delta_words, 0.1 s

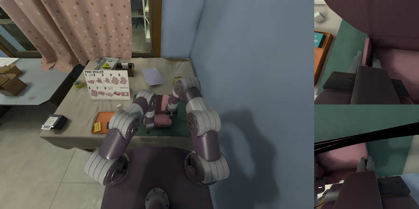R 115 804 450, 0 100 0, 100 0 6, 9. L -109 846 457, -25 74 62, 96 27 6, 29. Base. Head 0 54. Camera 1623, 0 81 58, 100 0 0

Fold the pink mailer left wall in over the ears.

R down 4 near 1 tipaway 0 close 4 L down 9 away 1 tipaway 2 tipleft 1 open 9 B500500500 E500499
